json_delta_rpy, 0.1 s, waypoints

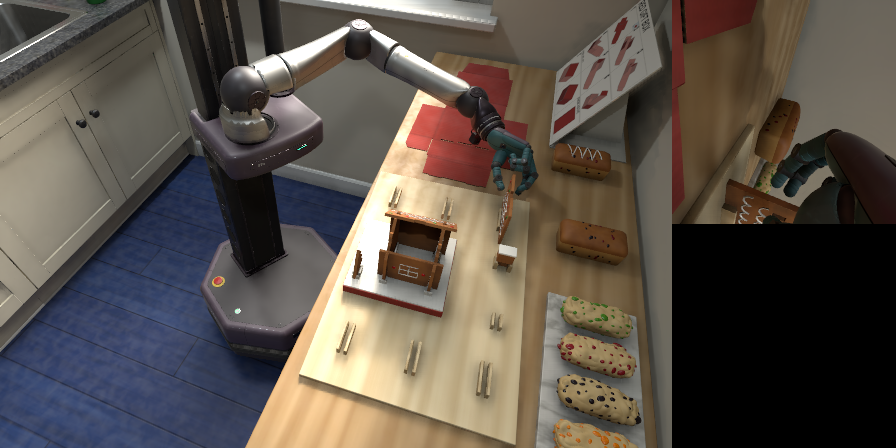R 576 391 913, 59 -71 -38, 77 63 2, 25, tips 15 28 124, 23 68 125, 6 67 125, -10 40 66, -21 39 59. Base. Camera 951 -358 1612, -55 38 -74, 58 81 -1

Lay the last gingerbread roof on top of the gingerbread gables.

{"arm": {"position": {"x": 0.9, "y": -0.6, "z": -1.1}, "grip": 0.15, "thumb": {"thumb_x": -0.2, "thumb_y": 4.6, "thumb_z": 0.3}, "index": {"index_x": 0.0, "index_y": -7.3, "index_z": 0.0}, "middle": {"middle_x": 0.0, "middle_y": -7.3, "middle_z": 0.4}, "ring": {"ring_x": -0.1, "ring_y": -0.8, "ring_z": -0.8}, "little": {"little_x": -0.3, "little_y": -0.4, "little_z": 0.2}}, "base": {"forward": -0.1, "left": -0.2, "turn_left": 0.0}}
